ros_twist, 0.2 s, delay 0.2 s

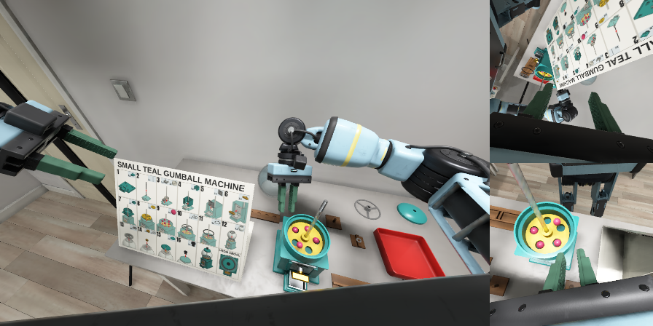R 363 -144 175, -61 11 -79, -6 98 18, 20. L 359 238 372, 11 -66 -74, 99 17 0, 59. Base. Camera 116 -7 575, 74 -6 -67, -8 -100 0

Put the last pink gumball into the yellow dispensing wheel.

right_twist: {linear: {x: 0.111, y: 0.091, z: -0.096}, angular: {x: -0.24, y: -0.20, z: -0.44}}
right_gripper: {position: 0.020}
left_twist: {linear: {x: 0.000, y: 0.000, z: 0.000}, angular: {x: 0.00, y: 0.00, z: 0.00}}
left_gripper: {position: 0.059}
cmd_vel: {linear: {x: 0.000, y: 0.000}, angular: {z: 0.00}}
